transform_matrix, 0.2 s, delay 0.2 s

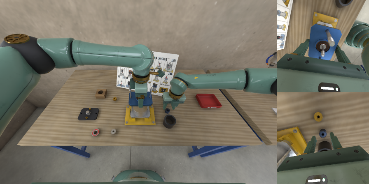R 476 -190 54, 0 0 -100, 0 -100 0, 46. L 452 -10 183, -1 0 -100, -100 -1 1, 84. Base. Head 0 48. Camera 163 0 546, 67 0 -74, 0 -100 0
right matrix: 1.000 0.003 0.001 0.476 0.003 -1.000 0.001 -0.190 0.001 -0.001 -1.000 0.054; gripper: 0.046
left matrix: 0.013 -1.000 -0.007 0.452 -1.000 -0.013 -0.002 -0.010 0.002 0.007 -1.000 0.183; gripper: 0.084
base: 0.000 0.000 0.000
head: 0.001 0.839

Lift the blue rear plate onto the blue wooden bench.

right matrix: 1.000 0.002 -0.003 0.477 0.002 -1.000 0.000 -0.190 -0.003 0.000 -1.000 0.060
left matrix: 0.013 -1.000 -0.007 0.452 -1.000 -0.013 -0.002 -0.010 0.002 0.007 -1.000 0.182; gripper: 0.074
